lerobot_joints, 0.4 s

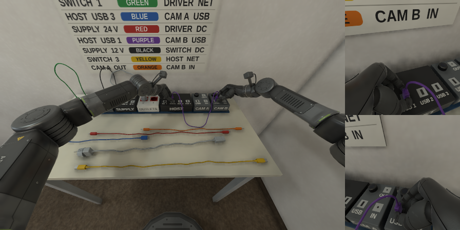R joints 92 49 -85 64 118 -40 15, 697 -258 73, 3 67 -74, 100 -2 2, 5, tips 17 34 125, 15 62 127, 7 45 62, -10 43 56, -22 42 51. L joints 94 24 -86 70 74 -40 63, 695 5 71, 1 -60 -80, -100 0 -1, 7, tips 18 -31 124, 16 -60 126, 7 -45 62, -10 -43 56, -22 -41 51. Torso joints 180. Base. Head 0 35. Camera 165 -1 465, 71 0 -70, 0 -100 0
{"right_j1.pos": 92.3, "right_j2.pos": 48.6, "right_j3.pos": -85.3, "right_j4.pos": 63.8, "right_j5.pos": 117.7, "right_j6.pos": -39.8, "right_j7.pos": 14.9, "right_grip.pos": 5, "right_thumb_x.pos": 17.2, "right_thumb_y.pos": 33.6, "right_thumb_z.pos": 124.5, "right_index_x.pos": 15.3, "right_index_y.pos": 62.5, "right_index_z.pos": 126.6, "right_middle_x.pos": 6.7, "right_middle_y.pos": 44.9, "right_middle_z.pos": 62.4, "right_ring_x.pos": -10.3, "right_ring_y.pos": 42.6, "right_ring_z.pos": 56.1, "right_little_x.pos": -22.3, "right_little_y.pos": 41.6, "right_little_z.pos": 50.9, "left_j1.pos": 93.6, "left_j2.pos": 24.0, "left_j3.pos": -85.6, "left_j4.pos": 70.4, "left_j5.pos": 74.3, "left_j6.pos": -39.9, "left_j7.pos": 63.1, "left_grip.pos": 7, "left_thumb_x.pos": 17.7, "left_thumb_y.pos": -31.1, "left_thumb_z.pos": 124.3, "left_index_x.pos": 15.8, "left_index_y.pos": -60.0, "left_index_z.pos": 126.2, "left_middle_x.pos": 6.5, "left_middle_y.pos": -45.3, "left_middle_z.pos": 62.4, "left_ring_x.pos": -10.0, "left_ring_y.pos": -43.2, "left_ring_z.pos": 55.7, "left_little_x.pos": -21.5, "left_little_y.pos": -41.3, "left_little_z.pos": 50.8, "t1.pos": 180.4, "forward.pos": 0.0, "left.pos": 0.0, "turn_left.pos": 0.0, "pan.pos": 0.1, "tilt.pos": 35.0}

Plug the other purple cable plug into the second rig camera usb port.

{"right_j1.pos": 93.6, "right_j2.pos": 49.6, "right_j3.pos": -85.2, "right_j4.pos": 64.6, "right_j5.pos": 117.4, "right_j6.pos": -41.1, "right_j7.pos": 15.6, "right_grip.pos": 15, "right_thumb_x.pos": 16.0, "right_thumb_y.pos": 23.5, "right_thumb_z.pos": 124.5, "right_index_x.pos": 15.3, "right_index_y.pos": 71.2, "right_index_z.pos": 125.2, "right_middle_x.pos": 6.7, "right_middle_y.pos": 43.9, "right_middle_z.pos": 66.4, "right_ring_x.pos": -10.3, "right_ring_y.pos": 41.6, "right_ring_z.pos": 58.1, "right_little_x.pos": -21.3, "right_little_y.pos": 40.6, "right_little_z.pos": 53.9, "left_j1.pos": 95.5, "left_j2.pos": 25.0, "left_j3.pos": -85.6, "left_j4.pos": 71.2, "left_j5.pos": 76.1, "left_j6.pos": -41.4, "left_j7.pos": 62.5, "left_grip.pos": 18, "left_thumb_x.pos": 15.9, "left_thumb_y.pos": -21.6, "left_thumb_z.pos": 124.3, "left_index_x.pos": 14.9, "left_index_y.pos": -70.7, "left_index_z.pos": 125.2, "left_middle_x.pos": 6.5, "left_middle_y.pos": -44.3, "left_middle_z.pos": 66.4, "left_ring_x.pos": -10.0, "left_ring_y.pos": -41.2, "left_ring_z.pos": 59.7, "left_little_x.pos": -21.5, "left_little_y.pos": -41.3, "left_little_z.pos": 53.8, "t1.pos": 180.6, "forward.pos": 0.1, "left.pos": 0.0, "turn_left.pos": 0.0, "pan.pos": 0.1, "tilt.pos": 35.0}
